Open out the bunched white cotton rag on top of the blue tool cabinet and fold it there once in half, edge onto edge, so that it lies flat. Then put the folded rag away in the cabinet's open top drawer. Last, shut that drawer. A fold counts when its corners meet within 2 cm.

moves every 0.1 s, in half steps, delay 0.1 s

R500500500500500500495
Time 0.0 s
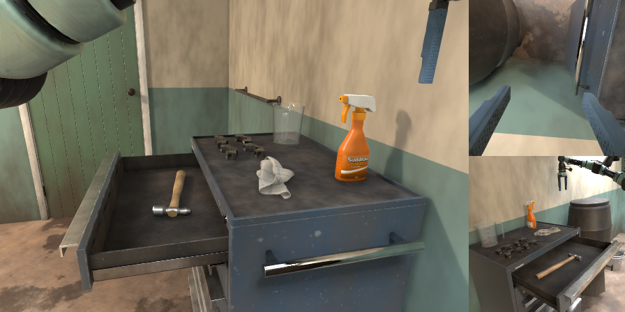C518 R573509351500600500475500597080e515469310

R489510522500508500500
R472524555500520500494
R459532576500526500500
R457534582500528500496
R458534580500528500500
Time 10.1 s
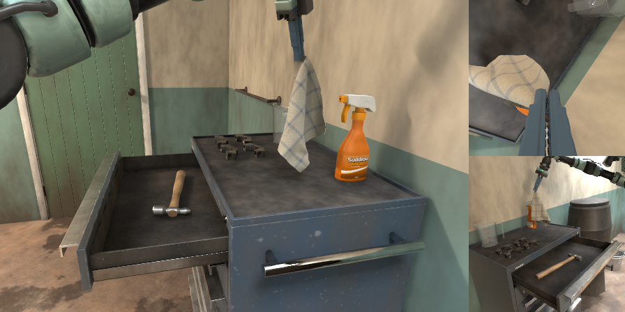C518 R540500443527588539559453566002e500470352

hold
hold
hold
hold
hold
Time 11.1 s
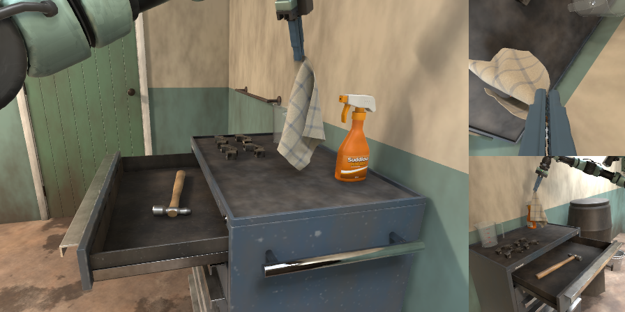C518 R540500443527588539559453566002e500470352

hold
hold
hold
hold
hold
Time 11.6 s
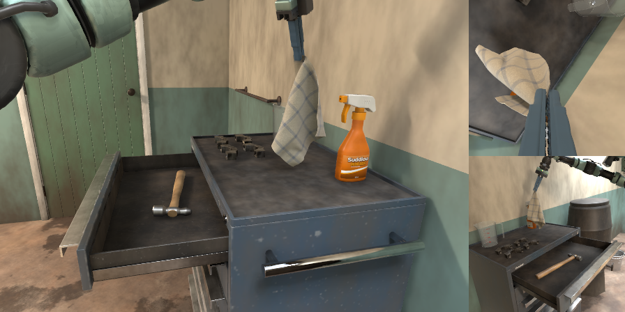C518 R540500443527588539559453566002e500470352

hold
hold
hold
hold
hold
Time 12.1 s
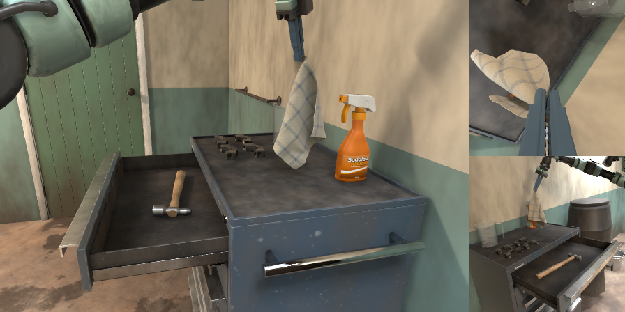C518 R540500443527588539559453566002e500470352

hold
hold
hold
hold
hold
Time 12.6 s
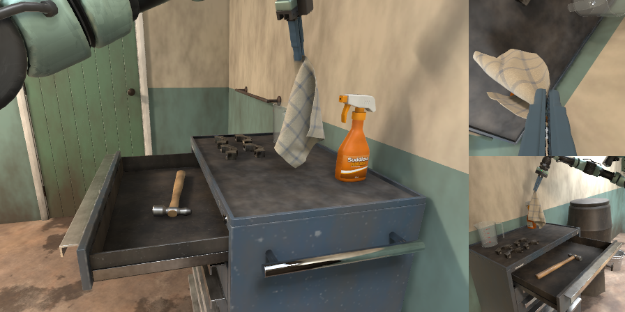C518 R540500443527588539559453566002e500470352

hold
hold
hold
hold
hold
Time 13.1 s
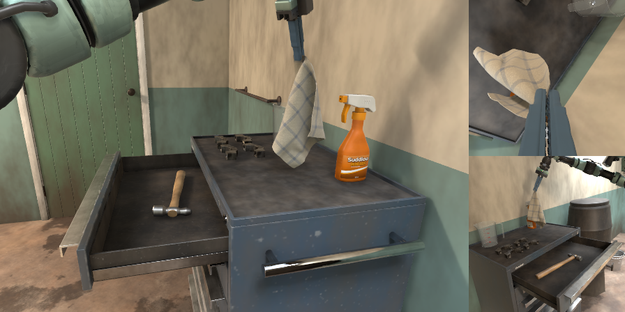C518 R540500443527588539559453566002e500470352

hold
hold
hold
hold
hold
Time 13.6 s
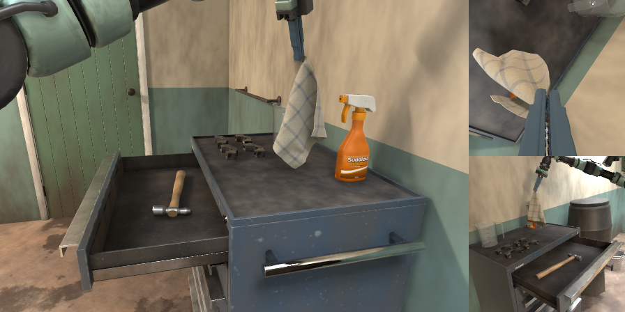C518 R540500443527588539559453566002e500470352

hold
hold
hold
hold
hold
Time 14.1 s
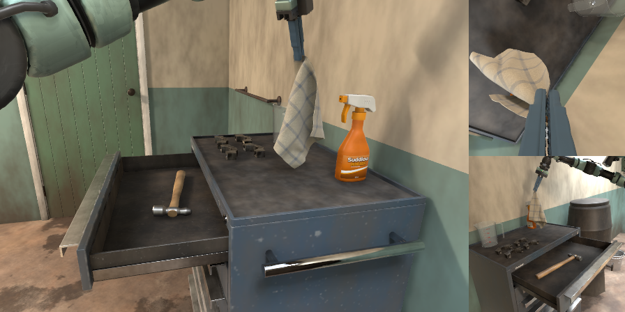C518 R540500443527588539559453566002e500470352

hold
R491502475498514506500
R484502448497528512500e530494456
R483500435499532514500e537504455
R483500435497532514500e530504458
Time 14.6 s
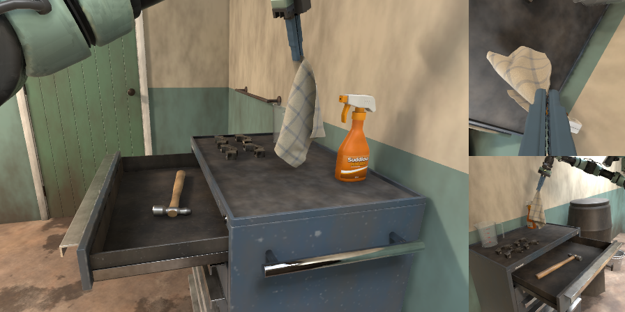C518 R538501436527590535570457557002e503469347

R481500439497532514500
R480500441497532514500e519498462
R481500439497532514500e520508467
R484500438497532514500e519512469
R483500440497532514500e517508468
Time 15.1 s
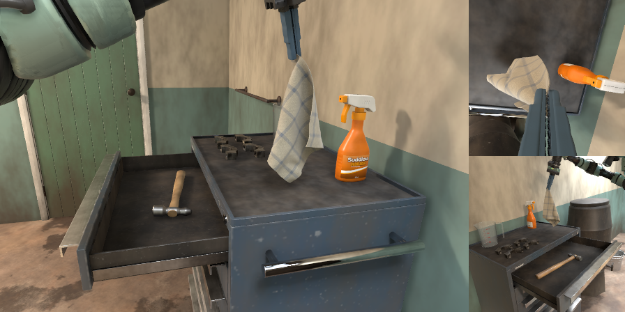C518 R533500419525594525588468533002e510470335

R481500439497532514500e514500465
R481500439497532514500
R481500439497532514500
R481502439497532514500
R481500439499532514500
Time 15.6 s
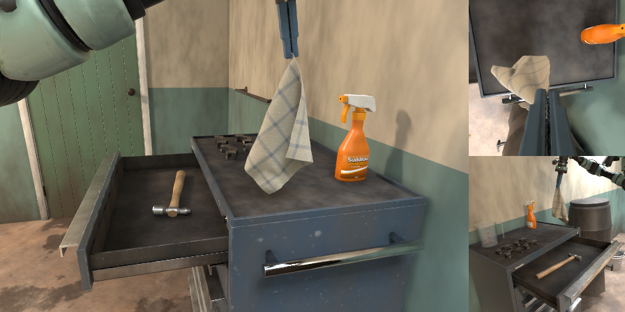C518 R527500402519597516598480505002e514470324

R481500439499532514500
R481500439497532514500
R483500440497532514500
R483500444497530514500
R490502466496518509500
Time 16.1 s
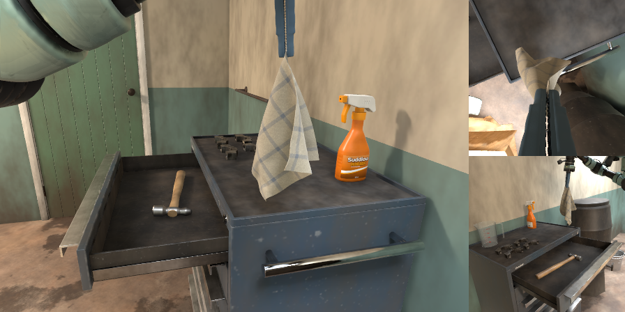C518 R522500385511599510596492474002e516470311

R496500490
hold
hold
hold
hold
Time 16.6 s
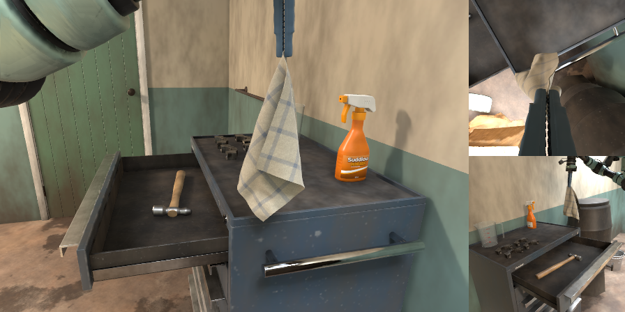C518 R521501382508599508595495470002e516470308

hold
hold
hold
hold
hold
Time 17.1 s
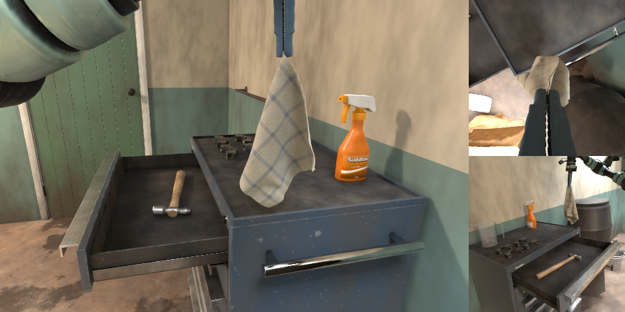C518 R521501382508599508595495470002e516470308

hold
R500500500500502500500
hold
hold
hold
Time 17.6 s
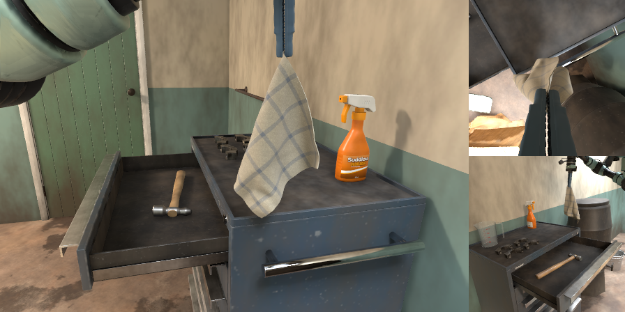C518 R521501382509599508595494469002e516470308

hold
hold
hold
hold
R524504520503510499500
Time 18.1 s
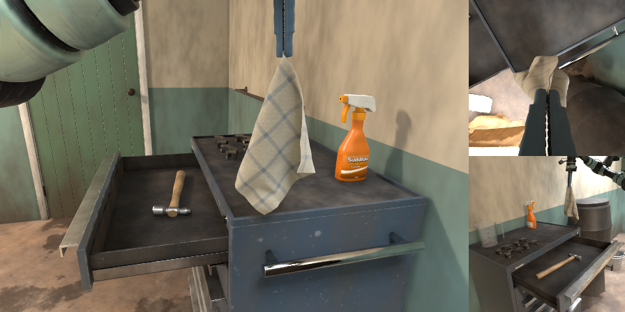C518 R521501382509599508595494469002e516470308

R547508538504520500500
R551512546504522500500
R546516546505522498500
R537522547504518500500
R530528550502514501500
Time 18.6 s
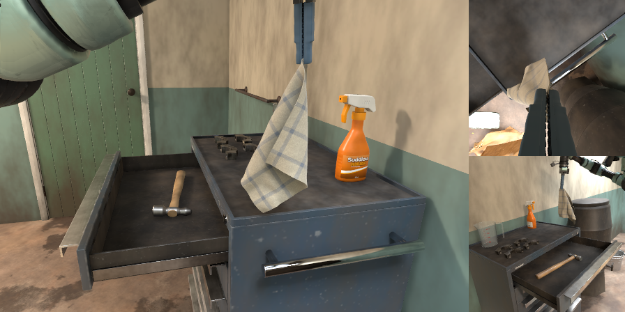C518 R533504392510599510588496453002e516471316

R522536554501510503500
R516542558499508504500
R511546558497506503500
R510548558496502505500
R511550560495500507500
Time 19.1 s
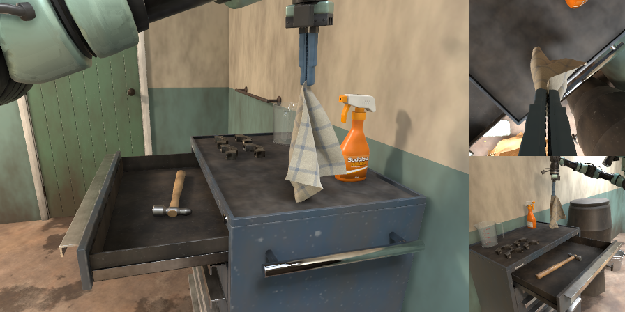C518 R538515408507599507584498446002e513475333

R510552562496500505500
R509554559503500499500
R510556558509500493500
R510556558514500491500
R510556558515500489500
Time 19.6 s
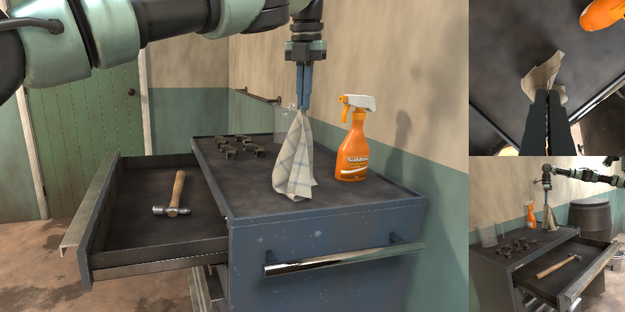C518 R541530424507599509584499446002e506483351

R510556556515500489500
R508556555515500489500
R507556552514500491500
R509556549516500491500
R509556549516500491500
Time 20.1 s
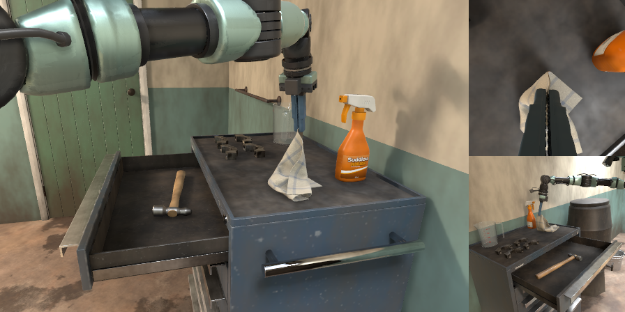C518 R543546439516596522584498446002e505492355

R508554546514500491500
R506552545514500491500
R507550542516500491500
R508548540517500490500
R506544539517500490500
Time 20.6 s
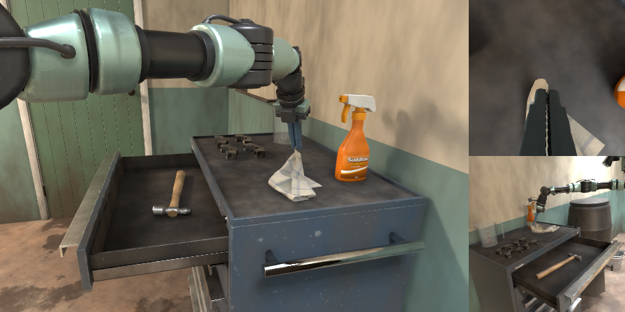C518 R545561451524590536584499446002e503501358

R505544536519500490500
R506540533516500491500
R505524519510500496500
hold
R500500500
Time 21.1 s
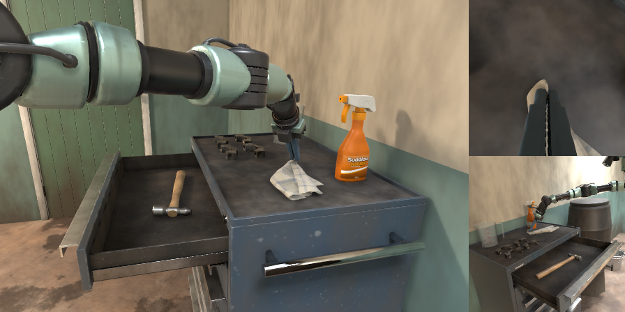C518 R547571459530583547584500446002e502509359

hold
R500500500500500500522
hold
hold
hold
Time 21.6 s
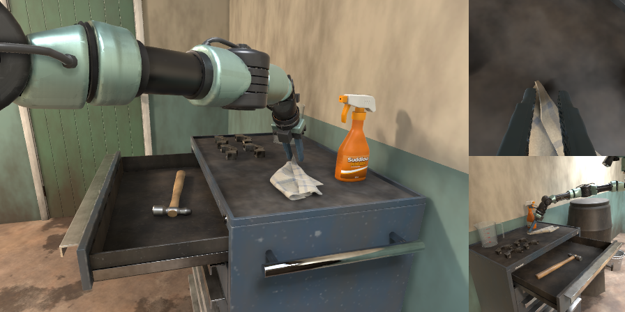C518 R547571459530583547584500446024e502509359

R498494499
R492468488
R487442473
R484442464496496500500
R486458460490492503495
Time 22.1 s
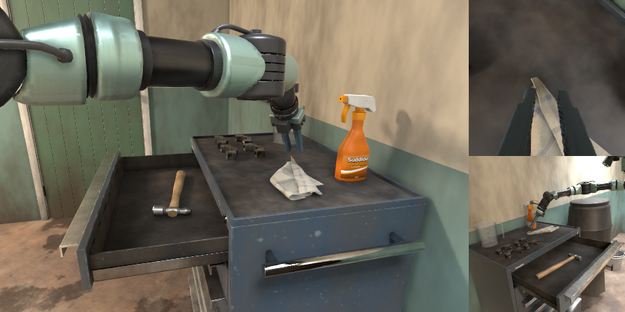C518 R545562455531583547584499446024e507505353

R486478458485484505500
R488492454478476506495
R489500451476474506500
R490508449476474506496
R491512447476474508500
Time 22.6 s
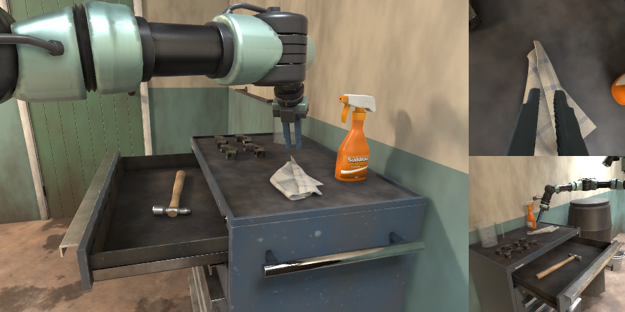C518 R541558442519591536593495464011e512499346

R491510447476476508500
R491508447476476506500
R491510447476476506496
R491510447476474508500
R490510449476474508495
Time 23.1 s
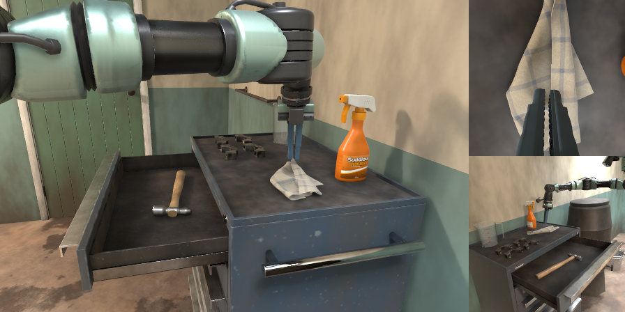C518 R538561428506598517599496488004e513499344

R490510449476476506500
R491508451477478504500
R495504470486486503500
R497502490
hold
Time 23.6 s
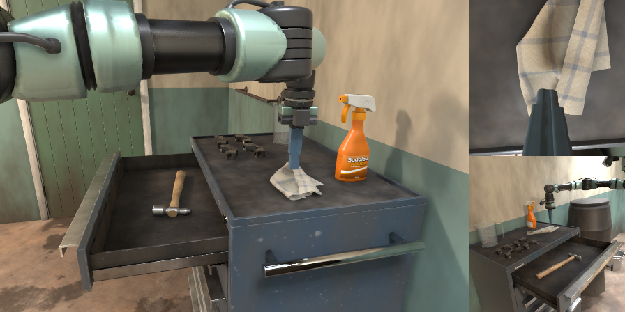C518 R536563416500600501600500507000e513498344

hold
R498518495498500499500
R498534488499500497500
R498540484501500496500
R498536484501500496500
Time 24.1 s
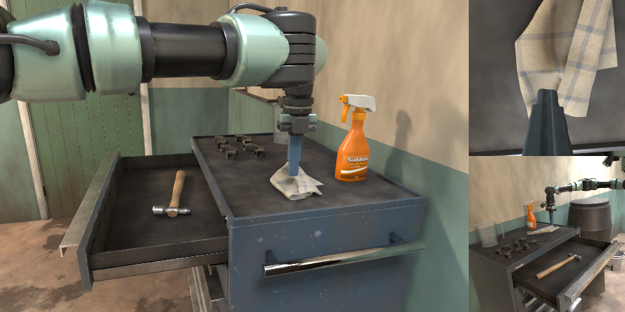C518 R536568415501600500600499507000e514500343

R499520491
R499506497
hold
hold
R500502500
R500506500
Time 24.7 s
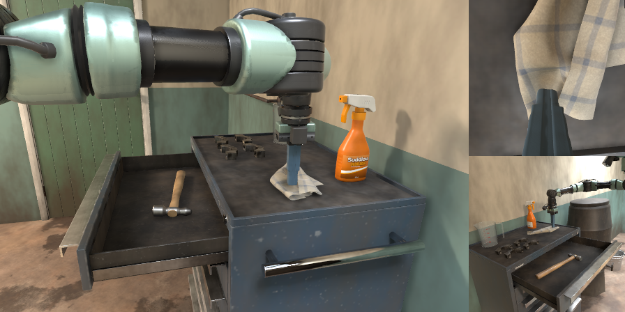C518 R535572413503600500600497507000e515502340

R500510500
R500510500
R500510500
R500512500
R500512500
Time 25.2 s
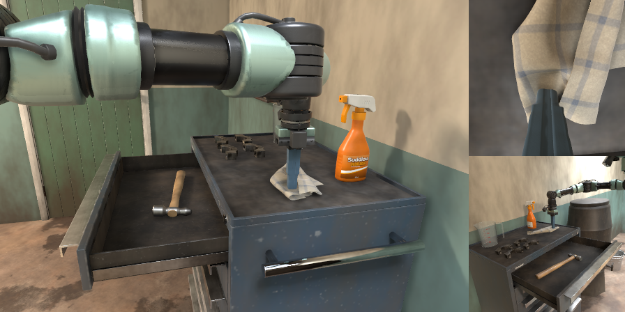C518 R535575413503600500600497507000e515503340

R502510501
R502510501
R500510500
R500500500
hold
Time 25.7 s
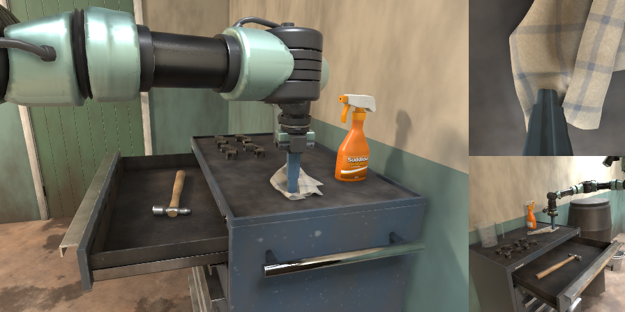C518 R536576413503600501600497507000e515504340

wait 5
R498502499
R500504500
R508504501
R514502501498500499516
R519502501
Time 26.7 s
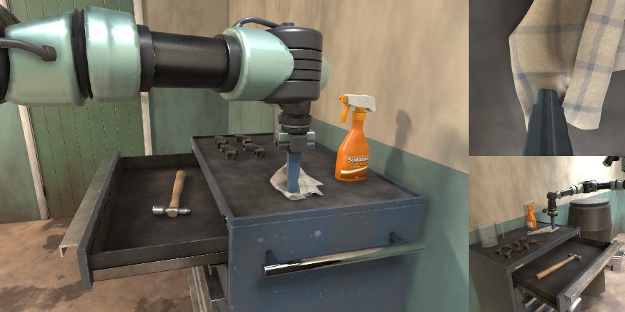C518 R536576413503600501600497507000e515504340

R519502501500500500526
R516502502
R516504502500498500518
R519502501
R518502503500500500519
